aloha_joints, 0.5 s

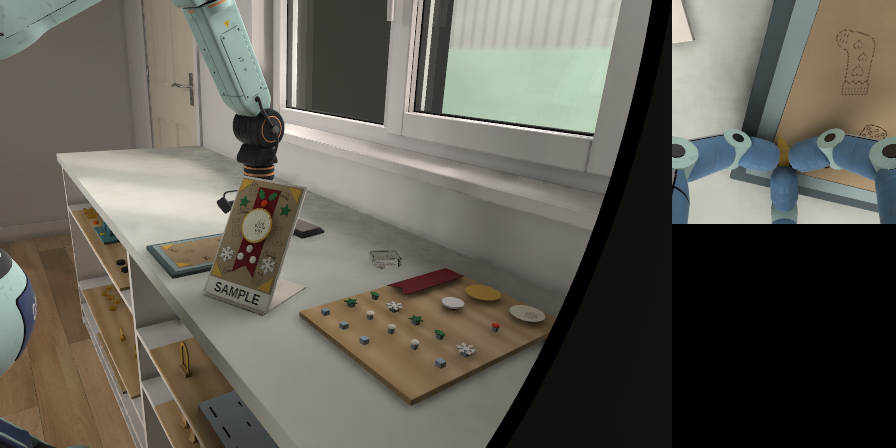R joints -11 42 102 -4 27 -64, 464 102 9, 0 0 -100, 20 98 0, 8, tips 0 -12 133, 11 6 133, -10 6 133. Torso joints 258. Base. Camera 60 -740 373, 55 78 -31, 83 -56 4
[-0.200, 0.732, 1.788, -0.062, 0.470, -1.117, 0.06, 0.000, -0.012, 0.133, 0.011, 0.006, 0.133, -0.010, 0.006, 0.133, 0.258, 0.000, 0.000, 0.000]

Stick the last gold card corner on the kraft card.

[-0.200, 0.730, 1.789, -0.061, 0.472, -1.117, 0.12, 0.000, -0.017, 0.133, 0.014, 0.008, 0.133, -0.014, 0.008, 0.133, 0.258, 0.000, 0.000, 0.000]
